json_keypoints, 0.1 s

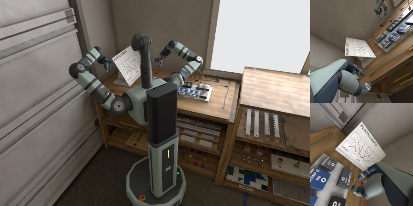R 446 -381 235, 8 -4 -100, 98 19 7, 11, tips 13 23 104, 13 55 105, 6 37 63, -9 34 56. L 481 65 308, 0 0 -100, -71 70 0, 13, tips 13 -21 104, 13 -57 105, 5 -37 62, -9 -34 55. Base. Camera -860 578 996, 67 -46 -58, -59 -81 -3
{"right": {"points": [436.4, -376.3, 354.9, 431.5, -384.0, 234.3, 461.4, -378.3, 236.6], "thumb": [13.1, 22.9, 104.1], "index": [13.1, 55.3, 105.1], "middle": [5.5, 36.8, 62.6], "ring": [-8.6, 33.7, 55.8]}, "left": {"points": [481.2, 64.6, 428.3, 469.0, 76.1, 308.3, 492.4, 52.9, 308.2], "thumb": [12.6, -21.5, 104.4], "index": [12.9, -57.4, 105.3], "middle": [5.3, -36.7, 62.3], "ring": [-8.6, -33.5, 55.2]}, "base": [0.0, 0.0, 0.000]}

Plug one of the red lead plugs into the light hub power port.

{"right": {"points": [446.1, -396.3, 350.0, 443.8, -393.3, 229.0, 475.8, -391.0, 232.7], "thumb": [13.1, 21.9, 104.2], "index": [12.9, 56.0, 105.3], "middle": [5.5, 36.8, 62.9], "ring": [-8.6, 33.8, 56.2]}, "left": {"points": [481.3, 64.5, 428.1, 468.9, 76.2, 308.2, 492.6, 52.7, 308.1], "thumb": [12.7, -20.7, 104.6], "index": [12.9, -57.7, 105.3], "middle": [5.2, -36.7, 62.4], "ring": [-8.6, -33.5, 55.3]}, "base": [-0.1, -0.1, 0.000]}
